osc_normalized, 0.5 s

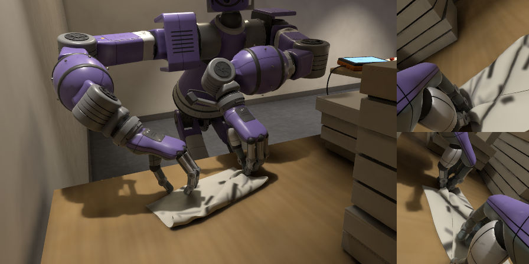R 549 -329 19, 9 17 -98, 47 86 19, 28, tips 16 27 124, 21 70 125, 4 70 125, -13 70 121. L 541 -167 17, 3 1 -100, -97 -25 -3, 0, tips 15 -47 121, 21 -56 126, 5 -48 123, -13 -48 122. Camera 1078 -459 331, -89 30 -34, 34 94 -6

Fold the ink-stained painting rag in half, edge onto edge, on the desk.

[0.014, -0.137, 0.003, 0.000, 0.000, 0.000, 0.30, -0.004, -0.016, 0.002, 0.000, 0.000, 0.000, 0.000, 0.000, 0.000, 0.000, 0.000, 0.000, 0.000, 0.000, 0.000, 0.000, 0.000, 0.000, 1.00, 0.000, 0.000, 0.000, 0.000, 0.000, 0.000, 0.000, 0.000, 0.000, 0.000, 0.000, 0.000]
